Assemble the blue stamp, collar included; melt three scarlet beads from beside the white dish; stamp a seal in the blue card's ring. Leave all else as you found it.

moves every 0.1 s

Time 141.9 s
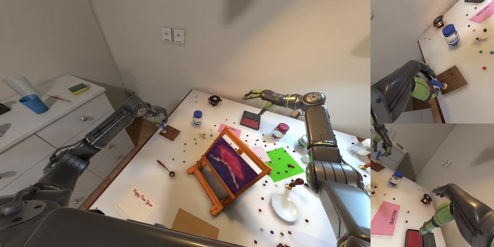C548 R589606377464587535438450560096t515488623i521606624m504606625r487607622l472604602e600588279 L469624366500600500461500408027t515474625i524433625m506432625r490459566l479461560e403597296 E510548

L501498497500445501500
L501498497501454500500
L501498498501476500500
hold
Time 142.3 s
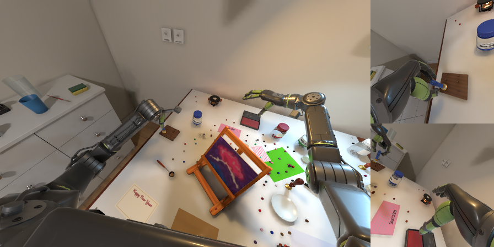C548 R588606377464587535438450560096t515488623i521606624m504606625r487607622l472604602e599588279 L469624365500600501512501401027t515474625i524433625m506432625r490459566l479461560e414603298 E510548

hold
hold
L500499499
Lt500495500i500504500m500504500
L501499499
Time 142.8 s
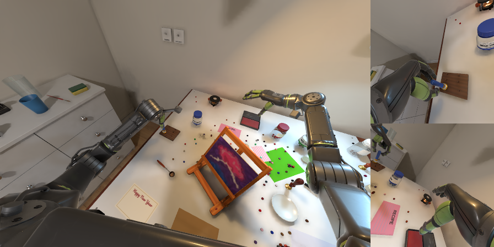C548 R588606377464587535438450560096t515488623i521606624m504606625r487607622l472604602e600588279 L469624365500600500512500401027t515474625i524433625m506432625r490459566l479461560e414603298 E510548

L501499498t500495500m500504500
L501499498t500495500i500504500m500505500
Lt500495500i500504500
Lt500495500i500504500m500505500
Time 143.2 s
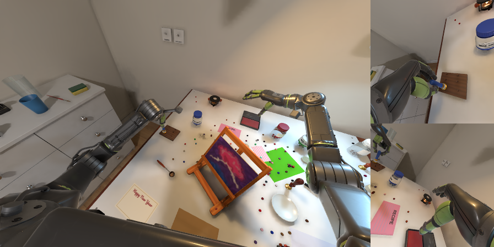C548 R588606377464587535438450560096t515488623i521606624m504606625r487607622l472604602e600588279 L470624365500600500511500401015t515467625i524438625m506438625r490459566l479461560e415603298 E510548

Lt500495500i500504500m500505500
Lt500499500i500504500m501500500
Lt500495498i499501499m500502499
Lt501485495i498505498m500506497r500500498l500500498
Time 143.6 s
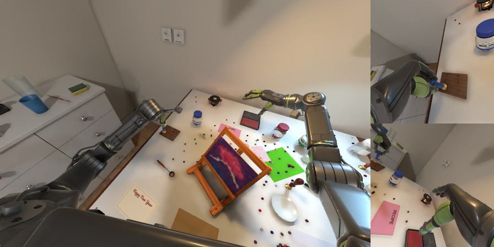C548 R588606377464587535438450560096t515488623i521606624m504606625r487607622l472604602e600588279 L470624365500600500511500401010t515465625i524441625m507440625r490459566l479461560e415603298 E510548

Lt502477491i498509497m499511495r500500497l501500497
Lt502482493i499508497m499509496
Li499509497r500500497l501499497
L499500499t501484494m500509496r500500497
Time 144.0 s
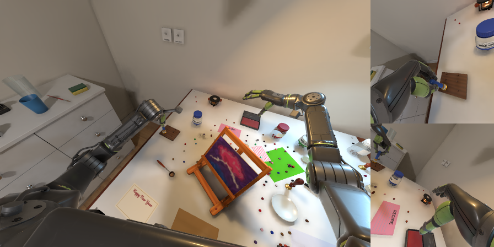C548 R588606377464587535438450560096t515488623i521606624m504606625r487607622l472604602e600588279 L470624365500600500511500401006t516462624i524441625m506441625r490460563l479461556e415603298 E510548

L499502499i498509497l501500498
L499503499500508500500r500500497l500500498
L499504500499527501500t501482493i497510496m500510495l500500498
L498504500499541501500t502480492i497511496m499511495r500499497l500500498
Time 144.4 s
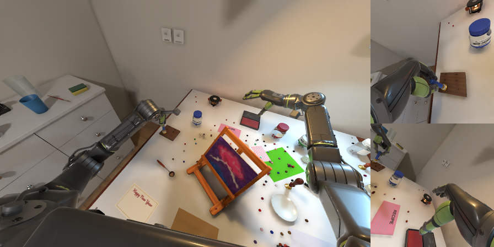C548 R588606377464587535438450560096t515488623i521606624m504606625r487607622l472604602e599588279 L470624365499600500494500400006t516462624i524441625m506441625r490460560l479460554e411602297 E510548

L497504500499546500500t502477490i497512495m499512494r500499497l500499498
L497505499499547500500
L498505500499547500500m500511495r499499498
L498505500499547500500l500499499
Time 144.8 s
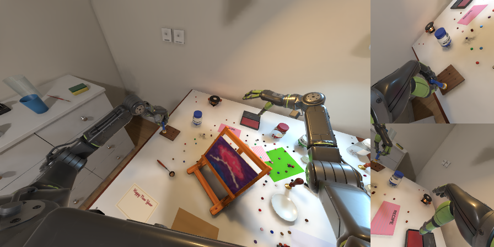C548 R589606377464587535438450560096t515488623i521606624m504606625r487607622l472604602e600588279 L469624366499600500432499427005t516462624i524441625m505442624r490459557l479459552e401595297 E510548

L498505500499547500500
L498505500499547500500
L499505499498548500500
L500505499498548500500t498478490i498513495m500509496r500499500
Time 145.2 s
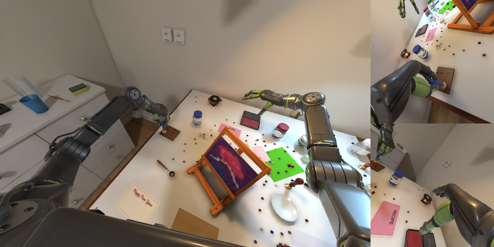C548 R588606377464587535438450560096t515488623i521606624m504606625r487607622l472604602e600588279 L469624366499600501402499479005t519462624i524440625m506444624r490458556l478459551e406589305 E510548

L501505498499548500500
L500505498499548500500
L500505498499547501500t495479491i497514495
L499504498499544501500
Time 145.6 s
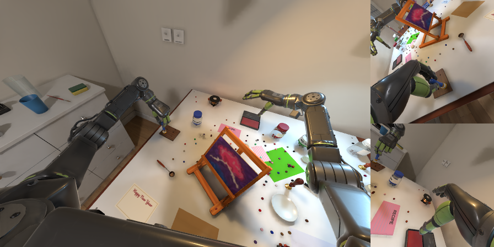C548 R588606377464587535438450560096t515488623i521606624m504606625r487607622l472604602e600588279 L469625367500600501412500547004t520461623i525440625m505444624r490457556l478459551e421583316 E510548

L499504498499528501500
L498504498499511501500t494479491m500507497
hold
L498504498
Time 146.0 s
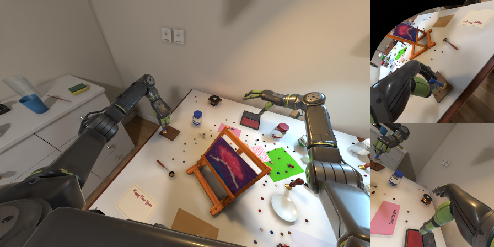C548 R588606377464587535438450560096t515488623i521606624m504606625r487607622l472604602e599588279 L469625366500600500432500574004t519461623i524440625m505444624r490457556l478459551e427579319 E510548

R499498498 Lt493480492
R502496491499503499500 L498499498t492482493i497512496m501506498
R506493483498506499500 L498493498t492484493m501505498
R510489474497509499500 L499488498t493484493i498511496
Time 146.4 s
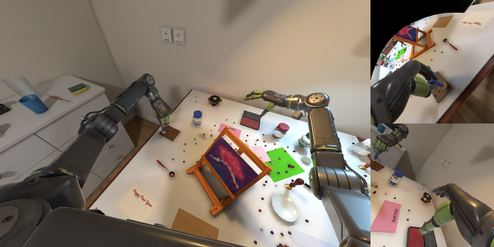C548 R590605373467588535440452564096t515488623i521606624m504606625r487607622l472604602e602591274 L469624366500600500432500574006t514461624i524441625m506441625r490457556l478459551e427579319 E510548

R512486467496510498500 L500485498500499500500t497485494i498509496e497491503
R513485463495512498500 L499483497500497500500t501486495i499507497e492490502
R513484462494513498500 L497482495500494500500t505486495i498505498m499511495e487494498
R514484461494513498500 L495482489501485500500
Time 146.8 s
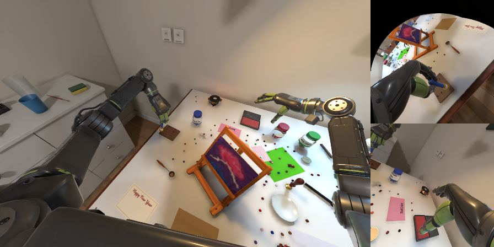C548 R596600361475591534450458576096t515488623i521606624m504606625r487607622l472604602e611594258 L469618365500600500430500571005t508461623i524444624m506440626r490457556l478459551e423576319 E510548

R514484461495513498500 L493483483500476500500t506486495
R514484462495513498500 L491483480500472499500
R515484462494513498500 L490483480500472499500t506486496
R515485462494513498500 L491483480500471500500
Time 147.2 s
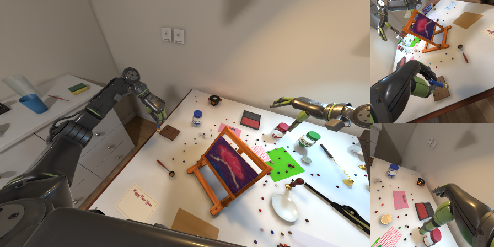C548 R603593344485594531465465587096t515488623i521606624m504606625r487607622l472604602e620591242 L466610359499600500410499543006t511462623i524442624m505441625r490457556l478459551e406579310 E510548

R515485462494513498500 L492484480500471500500
R515485463494513498500 L491483480500471499500i498508497m501508496
R515485464494512498500e508487474 L491483480500471499500
R513487467495511498500 L491483480500471500500e473493474
